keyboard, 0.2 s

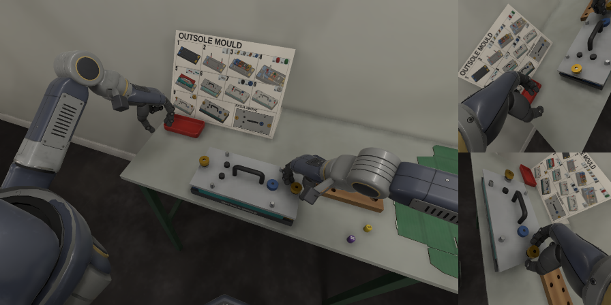R 179 525 313, 0 100 0, -46 0 89, 39, tips 15 19 125, 24 74 125, 7 74 125, -10 40 66, -21 39 59. L -198 445 472, 0 100 0, -78 0 -63, 34, tips 15 -23 124, 23 -71 125, 7 -71 125, -10 -40 66, -21 -39 59. Base. Camera 602, 0 77 64, 100 0 0

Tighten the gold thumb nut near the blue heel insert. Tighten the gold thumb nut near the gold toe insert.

R> q11 x1 L> d9 f1 s4 q5 z2 thumb 0 1 0 index 0 -1 0 middle 0 -2 0
